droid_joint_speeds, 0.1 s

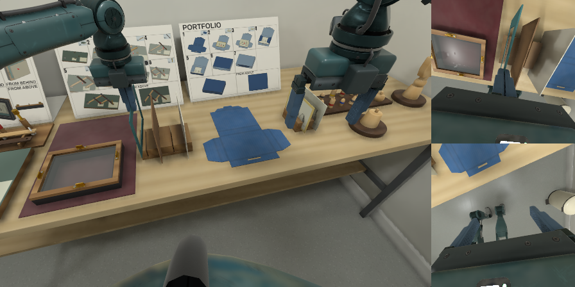R joints -33 133 45 114 -57 79 -132, 392 -234 256, 0 0 -100, 0 -100 0, 110. L joints 100 24 -99 64 99 -90 46, 586 166 180, 2 3 -100, 12 -99 -2, 1. Torso joints 341. Base. Camera 111 -8 489, 71 -7 -70, -10 -99 0

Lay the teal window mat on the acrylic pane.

[0.00, 0.00, 0.00, 0.00, 0.00, 0.00, -0.01, 0.00, 0.15, 0.27, -0.10, 0.63, -0.31, 0.02, -0.16, 1.00, 0.000, 0.000, 0.000, 0.00]
